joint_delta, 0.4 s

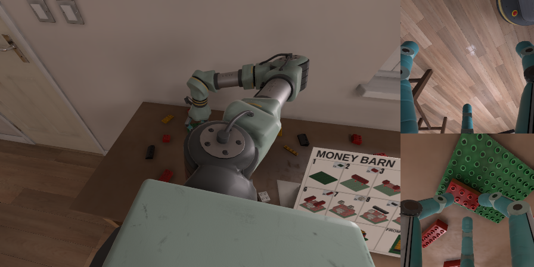R joints 92 119 -111 114 -124 87 -51, 153 -598 817, 0 0 -100, -92 -38 0, 41, tips 0 -31 146, 24 13 146, -23 14 146. L joints 110 39 66 113 -71 -115 -27, 50 606 1050, 0 0 -100, 0 -100 0, 142, tips 0 82 147, 71 -41 147, -71 -41 147. Torso joints 331. Base. Head -78 47. Camera 39 -79 1365, 14 -66 -73, -98 -21 0

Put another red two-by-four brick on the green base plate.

R527575549469484588695516t500494500i508505500m493504500 B500500500
